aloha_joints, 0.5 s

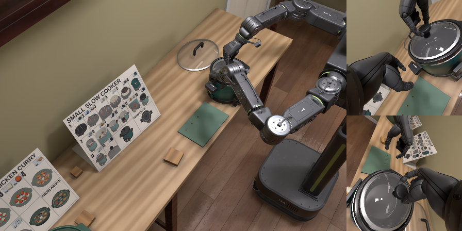R joints 100 -1 -90 71 90 -57 14, 528 186 211, 1 -1 -100, 49 87 0, 12, tips -2 22 105, 27 55 105, 5 37 58, -9 35 52, -18 34 46. L joints 83 79 -72 110 89 -64 7, 503 331 200, 0 -1 -100, -91 42 0, 22, tips 13 -15 105, 13 -63 105, 5 -36 62, -8 -34 55, -18 -33 50. Torso joints 732. Base. Camera 31 1332 1399, 36 -49 -80, -81 -59 0
[1.457, 1.374, -1.262, 1.920, 1.545, -1.118, 0.125, 0.27, 0.013, -0.015, 0.105, 0.013, -0.063, 0.105, 0.005, -0.036, 0.062, -0.008, -0.034, 0.055, -0.018, -0.033, 0.050, 1.737, -0.025, -1.578, 1.234, 1.578, -0.986, 0.242, 0.15, -0.002, 0.022, 0.105, 0.027, 0.055, 0.105, 0.005, 0.037, 0.058, -0.009, 0.035, 0.052, -0.018, 0.034, 0.046, 0.732, 0.000, 0.000, 0.000]

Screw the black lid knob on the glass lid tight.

[1.457, 1.375, -1.262, 1.921, 1.545, -1.118, 0.125, 0.27, 0.012, -0.015, 0.105, 0.013, -0.063, 0.105, 0.005, -0.037, 0.063, -0.008, -0.034, 0.055, -0.018, -0.033, 0.050, 1.738, -0.024, -1.579, 1.237, 1.577, -0.987, 0.245, 0.05, 0.016, 0.035, 0.100, 0.015, 0.043, 0.100, 0.005, 0.037, 0.057, -0.009, 0.035, 0.052, -0.018, 0.034, 0.046, 0.732, 0.000, 0.000, 0.000]
